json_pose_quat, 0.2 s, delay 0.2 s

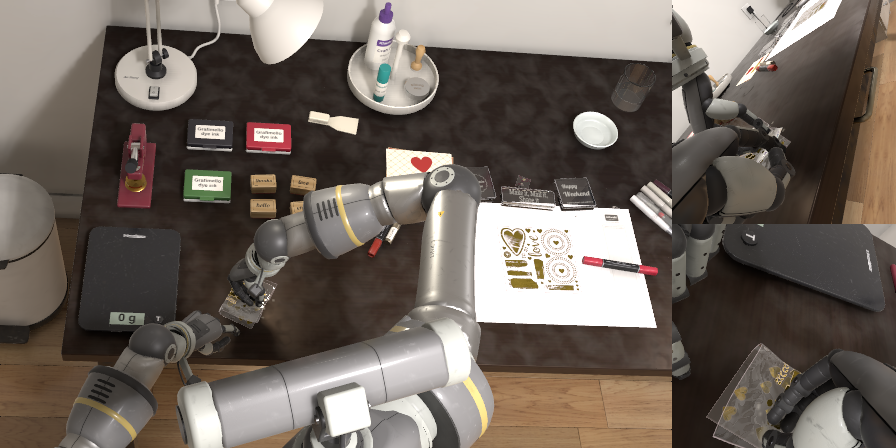R 562 -260 774, -39 -7 -92, 90 20 -40, 5, tips 13 30 103, 17 47 105, 4 49 104, -11 46 102, -23 47 92. L 541 -133 781, 0 -14 -99, -3 99 -14, 0, tips 27 -66 79, 24 -92 102, 4 -34 54, -8 -32 50, -18 -32 46. Camera -20 426 2360, 31 -48 -82, -72 -68 12
{"right": {"position": [0.562, -0.260, 0.774], "rotation": [0.132, -0.612, -0.765, 0.152], "gripper": 0.005, "thumb": [0.013, 0.030, 0.103], "index": [0.017, 0.047, 0.105], "middle": [0.004, 0.049, 0.104], "ring": [-0.011, 0.046, 0.102], "little": [-0.023, 0.047, 0.092]}, "left": {"position": [0.541, -0.133, 0.781], "rotation": [0.000, -0.017, 0.997, -0.070], "gripper": 0.000, "thumb": [0.027, -0.066, 0.079], "index": [0.024, -0.092, 0.102], "middle": [0.004, -0.034, 0.054], "ring": [-0.008, -0.032, 0.050], "little": [-0.018, -0.032, 0.046]}}

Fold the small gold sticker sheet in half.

{"right": {"position": [0.559, -0.261, 0.769], "rotation": [0.040, -0.626, -0.778, 0.036], "gripper": 0.007, "thumb": [0.013, 0.030, 0.104], "index": [0.018, 0.049, 0.105], "middle": [0.004, 0.051, 0.105], "ring": [-0.011, 0.045, 0.102], "little": [-0.023, 0.048, 0.092]}, "left": {"position": [0.542, -0.133, 0.781], "rotation": [0.000, -0.017, 0.997, -0.069], "middle": [0.004, -0.034, 0.053], "ring": [-0.008, -0.032, 0.049], "little": [-0.019, -0.031, 0.046]}}
